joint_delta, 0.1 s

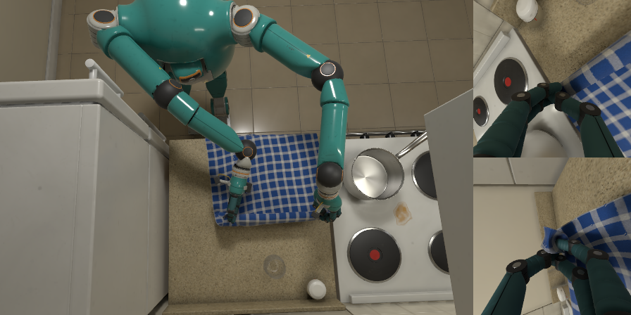R joints 127 -12 -121 33 -115 69 106, 689 153 119, 92 -26 -31, -29 10 -95, 0, tips 0 3 142, 12 12 145, -12 -7 143. L joints 106 75 -85 62 -92 64 -118, 694 475 116, 49 15 -86, -55 -71 -44, 0, tips 0 0 142, 12 6 143, -12 -3 146. Torso joints 443. Camera 684 184 1152, -19 0 -98, 4 100 -1

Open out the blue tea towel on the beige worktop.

R460486493477490479516500t500520485i500482492m500487492 L465487497496494467509500t500481487i500515490m500520488
